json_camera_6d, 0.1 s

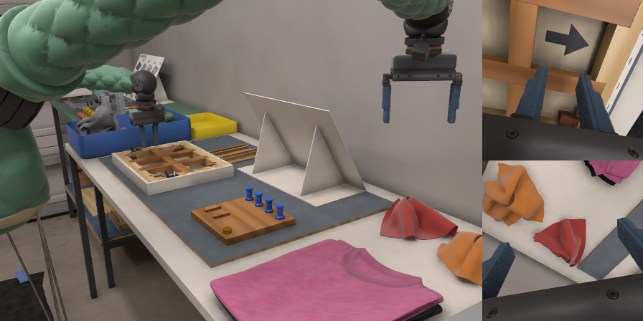R 349 -86 918, 4 95 31, -98 -2 20, 110. L -315 -60 1620, 4 95 31, -87 19 -45, 31. Base. Camera 530, -4 -95 -30
{"right": {"position": [0.349, -0.086, 0.918], "rotation": [-0.193, 0.308, -0.932, -0.980, -0.019, 0.196], "gripper": 0.110}, "left": {"position": [-0.315, -0.060, 1.620], "rotation": [0.488, 0.250, -0.836, -0.872, 0.187, -0.453], "gripper": 0.031}, "base": [0.000, 0.000, 0.000]}

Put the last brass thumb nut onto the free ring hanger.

{"right": {"position": [0.348, -0.087, 0.918], "rotation": [-0.193, 0.308, -0.932, -0.980, -0.019, 0.197], "gripper": 0.110}, "left": {"position": [-0.286, -0.043, 1.565], "rotation": [0.667, 0.200, -0.718, -0.744, 0.233, -0.626], "gripper": 0.031}, "base": [0.000, 0.000, 0.000]}
